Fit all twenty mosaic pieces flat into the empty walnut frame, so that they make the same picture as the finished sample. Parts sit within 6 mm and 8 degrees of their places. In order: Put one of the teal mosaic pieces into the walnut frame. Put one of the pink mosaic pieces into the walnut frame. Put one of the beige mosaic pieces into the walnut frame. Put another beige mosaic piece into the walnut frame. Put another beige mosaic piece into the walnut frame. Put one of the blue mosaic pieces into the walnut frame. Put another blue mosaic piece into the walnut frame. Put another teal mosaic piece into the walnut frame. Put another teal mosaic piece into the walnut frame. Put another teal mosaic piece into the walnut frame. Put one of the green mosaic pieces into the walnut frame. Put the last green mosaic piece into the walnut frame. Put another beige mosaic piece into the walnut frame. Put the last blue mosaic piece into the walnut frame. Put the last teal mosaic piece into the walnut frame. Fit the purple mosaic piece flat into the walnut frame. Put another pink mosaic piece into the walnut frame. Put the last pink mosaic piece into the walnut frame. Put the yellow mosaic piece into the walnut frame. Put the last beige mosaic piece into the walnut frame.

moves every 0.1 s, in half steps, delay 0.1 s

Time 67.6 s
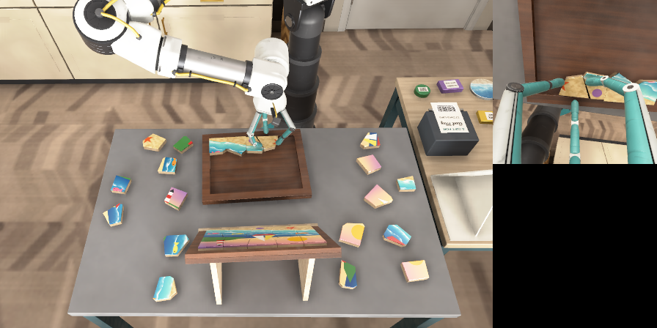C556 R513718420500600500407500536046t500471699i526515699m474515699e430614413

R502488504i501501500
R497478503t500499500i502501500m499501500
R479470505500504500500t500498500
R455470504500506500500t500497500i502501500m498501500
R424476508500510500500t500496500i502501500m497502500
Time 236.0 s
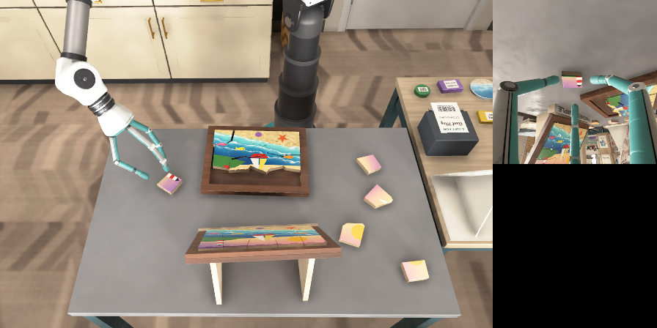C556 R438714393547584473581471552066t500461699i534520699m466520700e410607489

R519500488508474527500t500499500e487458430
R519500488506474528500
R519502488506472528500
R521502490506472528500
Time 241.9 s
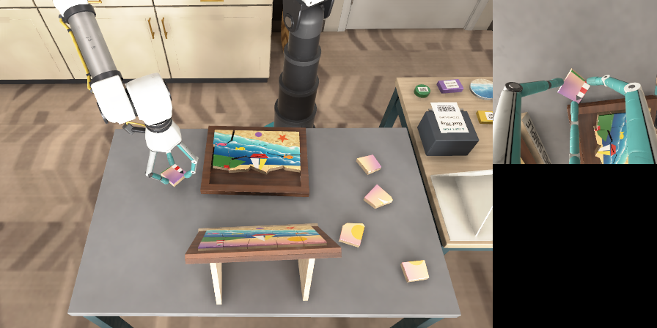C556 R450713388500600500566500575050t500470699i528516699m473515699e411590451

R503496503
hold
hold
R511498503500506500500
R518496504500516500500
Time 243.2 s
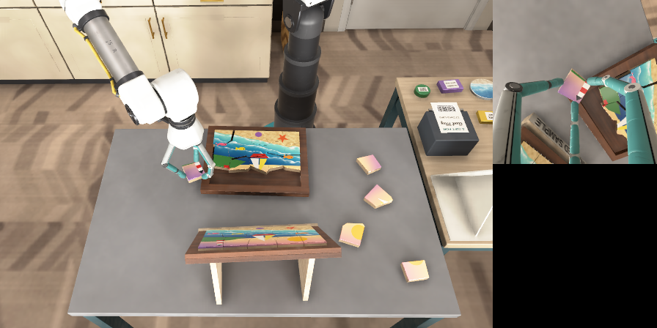C556 R466712389500600500593500536050t500469699i528517700m473515699e412592444

R553502506500542500500i491497498
R551508507500540500500
R547512506500538500500
R544516506500536500500
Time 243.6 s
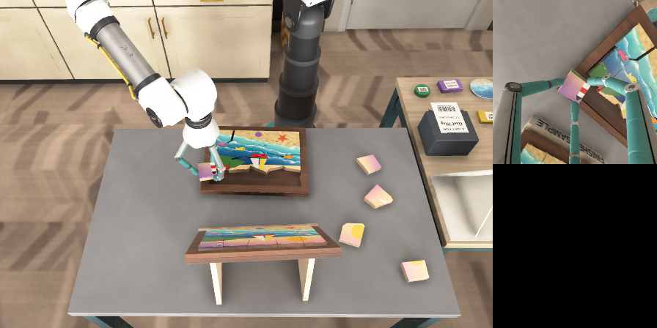C556 R474713390500600499599500516050t500469699i528516699m473515699e414594438

R534516505500528500500
R526512505500520500500m508498499
R514506502
R509500503500506500500
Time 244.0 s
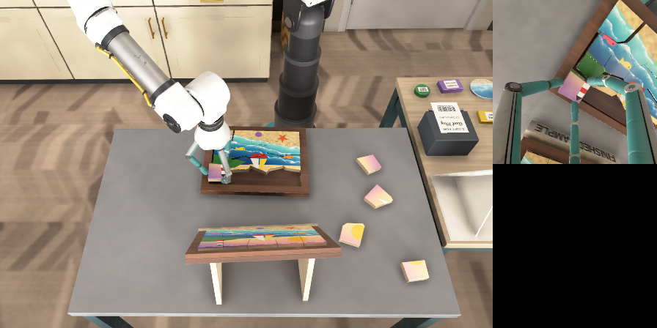C556 R479716391500600500600500501050t500469699i528516699m473515699e416596433

hold
hold
hold
R500500503
R497504503
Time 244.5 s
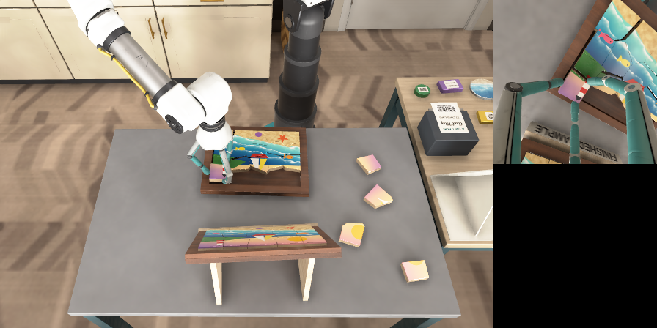C556 R479716391500600500600500501050t500469699i528516699m473515700e416596433

R497506503
R499506504
R502506504
R502506504
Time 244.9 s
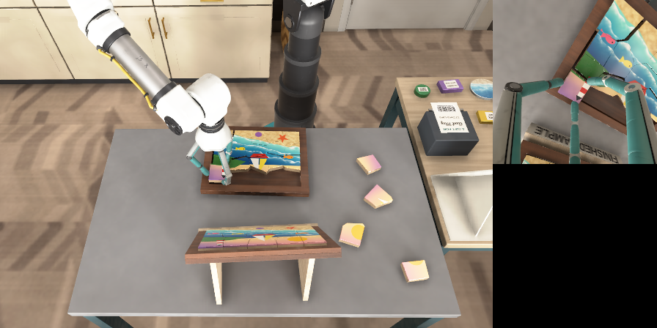C556 R478718391500600500600500501050t500469699i528516699m473515700e416596433

R500504503
hold
Ri491498498
Rm509498498
hold
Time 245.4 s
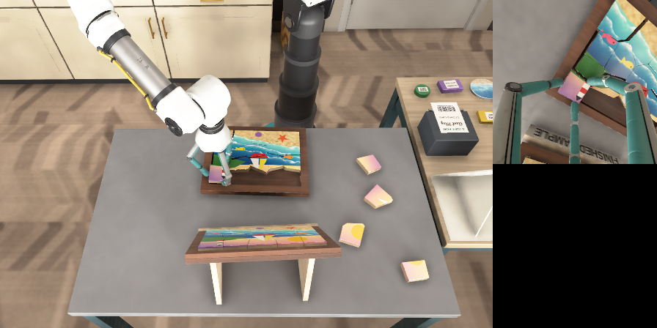C556 R478718391500600500600500501050t500470699i528517699m473515699e417596432

R503498503
R503498503500502500500
R504498504
hold
Rt500501500i494498499m506499499
Ri498499500m502500500
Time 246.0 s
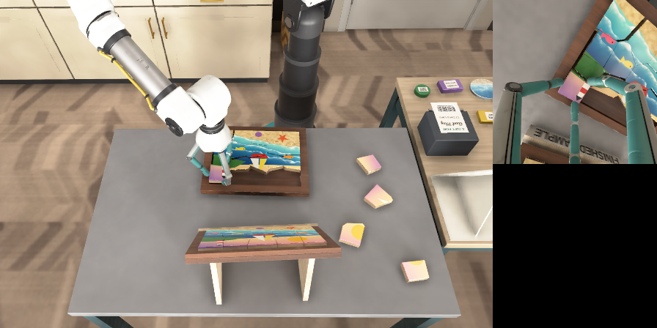C556 R478718391500600500600500500050t500469699i528517699m473515699e417596432

Rt500499500i501500500m499500500
Rt500499500i501501500m499501500
Rt500498500i502501500m499501500
Rt500497500i502502500m498501500
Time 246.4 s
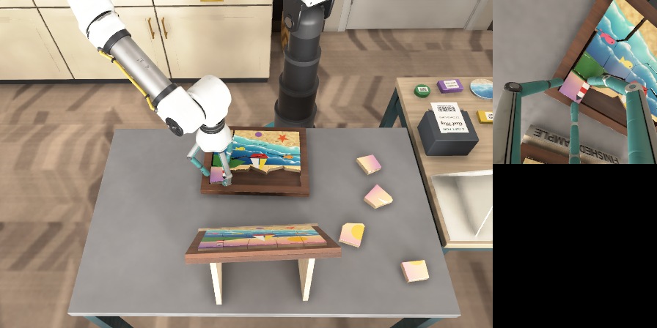C556 R478718391500600500600500500054t500468699i530517699m471516700e417596432

Rt500497500i503502500m498501500
Ri503502500
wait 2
Ri501501500
hold
Ri499500500
hold
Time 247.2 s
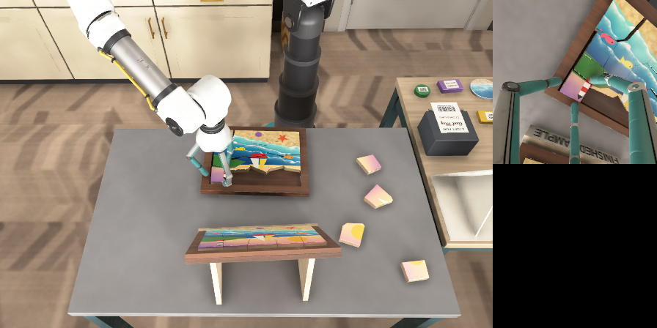C556 R478718391500600500600500500059t500465699i532519699m470517700e417596432

R500496503
R500488503
R503478503500498500500t500499500m499501500
R513470504500490500500i499499500
R526470505500480500500t500498500i500499500m499501500
R538476506500470500500
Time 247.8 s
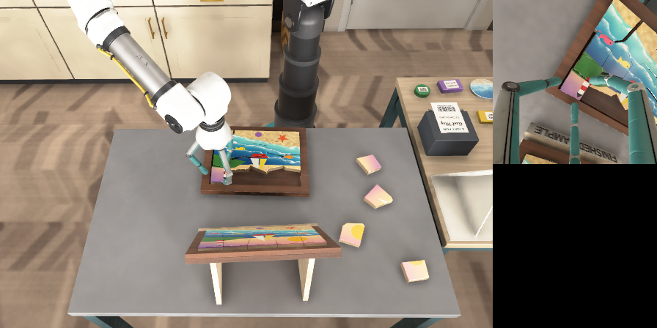C556 R479715391500600500600500503059t500464699i531519699m469518700e416596433

R550484506500460500500
R555492506500456500500
R557496507500454500500
R557498507500454500500
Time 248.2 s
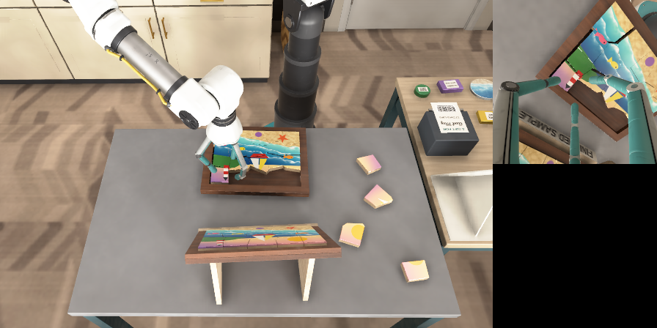C556 R487713392500600500596500526060t500463699i532518699m469518700e419598427

R557498507500454500500t500499500m499501499
R557498507500456500500i501501500m499501499
R558496508500456500500m499500500
R558496508500454500500
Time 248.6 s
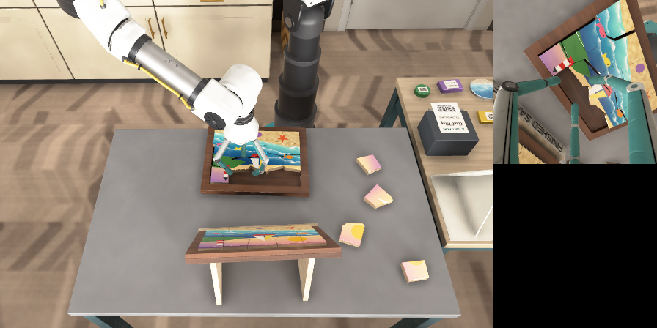C556 R498713393500600500584500555062t500463699i532519699m468519699e424601420

R558496508499454499500
R557496507500454500500
R555496506500454500500
R557498507500454500500m500501500e533510457
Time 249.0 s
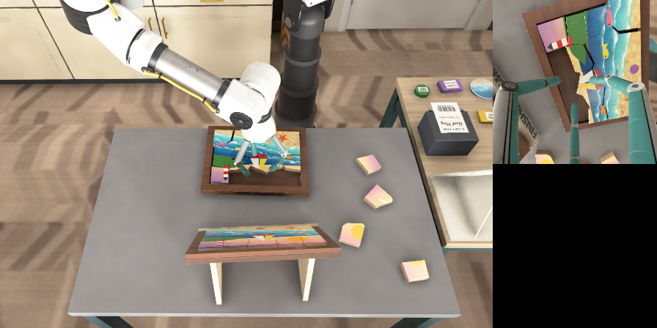C556 R507712394500600500568500574062t500463699i533519699m467518699e429604412

R557498507499456499500t500499500i501500500m499501500
R555498508499456499500
R555498508500454500500
R555498508500454500500
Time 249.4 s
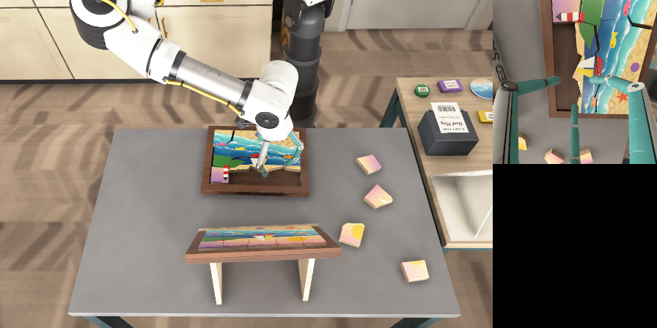C556 R517713395501600500545500589064t500462699i533519699m467519699e437606404

R557496507500454500500
R557496507500456500500
R558498508500456500500
R558498508500454500500e546506463
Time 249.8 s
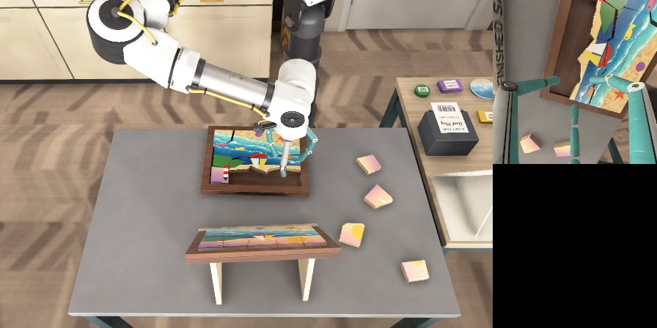C556 R527712396500600500519499598064t500462699i533519699m467519699e445609397

R555498508499454499500
R555496508499454499500
R555498508500456500500t500499500i501501500
R555498508500454500500
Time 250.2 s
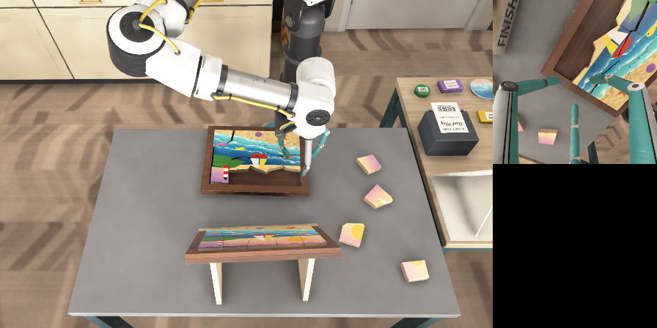C556 R537712397501600500490500600064t500462699i533519699m467519699e455610391

R557500507500454500500
R557500507499454499500
R557498507499456499500
R557498507499456499500e552500475
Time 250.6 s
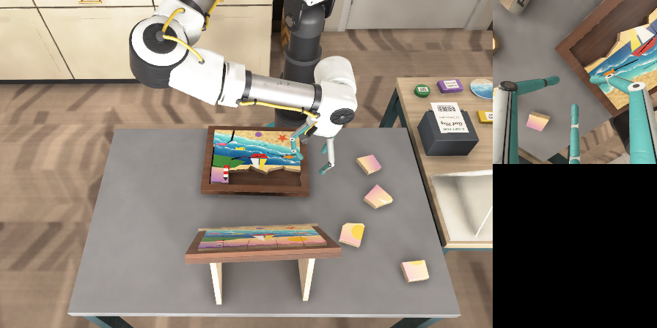C556 R546713398501600501463500593065t500461699i534520699m467519699e465612386

R555498508500454500500m499501500e553500476
R555498508500454500500
R555496508500454500500
R555498508500456500500
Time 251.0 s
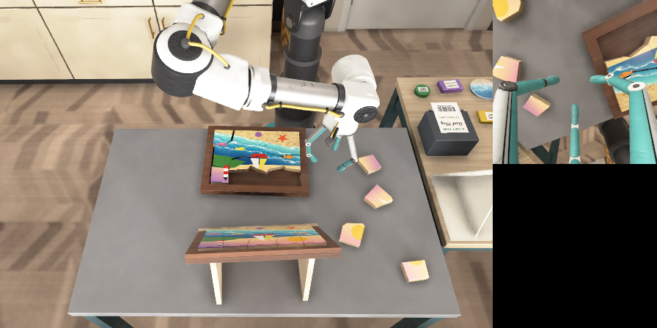C556 R556713399500600501439500579066t500461699i534520699m466520699e475612381

R554498507500454500500
R557498507499454499500
R557496507499454499500
R558496508499456499500
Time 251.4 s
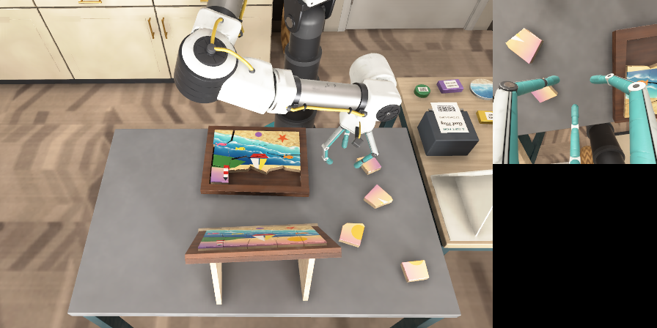C556 R566713400500600501419500559066t500461699i534520699m466520699e486613379

R557498507500456500500
R557506507500454500500
R557516507500454500500e555504494
R551524507499458499500
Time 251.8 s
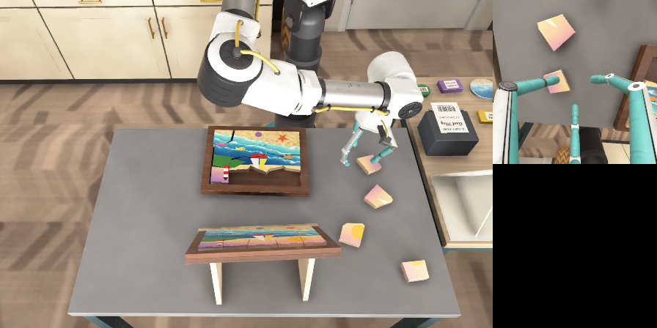C556 R577714401500600501405499531066t500461699i534520699m466520699e496614377

R545528507499462499500
R536524506499470499500
R527516506500478500500
R516508504
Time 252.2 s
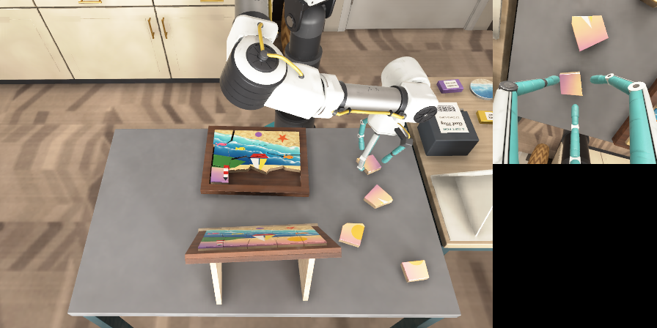C556 R583718402500600501401500513066t500461699i534520699m466520699e504616377

hold
hold
hold
hold
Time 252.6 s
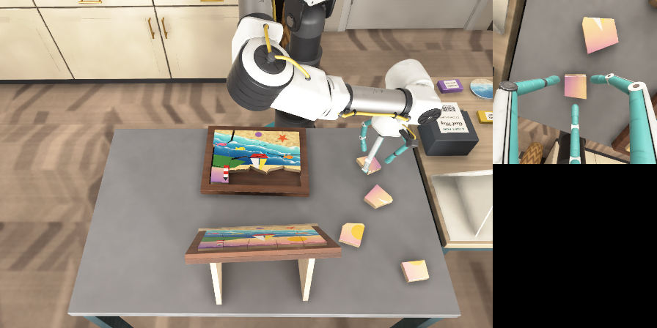C556 R585719402500600501401500510066t500461699i534520699m466520699e505616378

hold
R500500503
R499504504500498500500
R499510504
R499514504
R499516504
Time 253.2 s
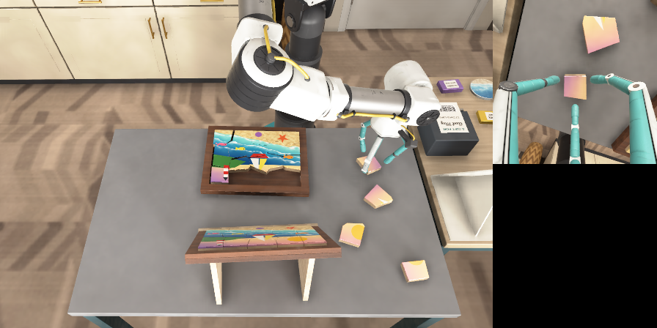C556 R584721402500600501400500509066t500461699i534520699m466520699e505617378

R499516504
R500512503
R500508503
hold
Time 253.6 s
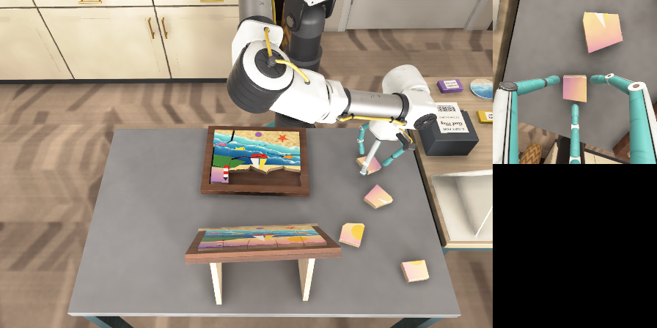C556 R584723402500600501400500509066t500461699i534520699m466520699e505619378

hold
hold
R501498501t500505500i496497500m504497500
Rt500510500i491495500m509494500
Rt500503500i496498500m504497500
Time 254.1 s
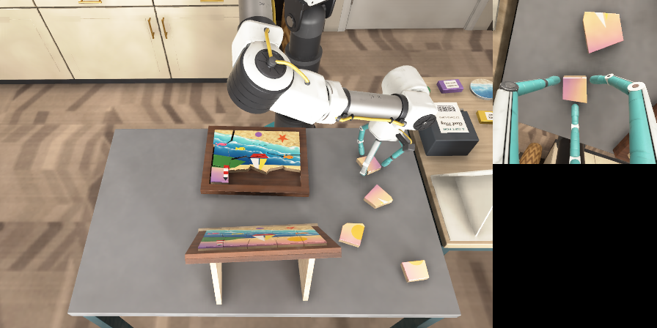C556 R584724402500600501400500509056t500466699i530517699m470517699e505619378

Rt500505500i493496499m508496499
Ri497498500m503499500
Rt500503500i497498500m504498500
Rt500504499i494496499m506496499
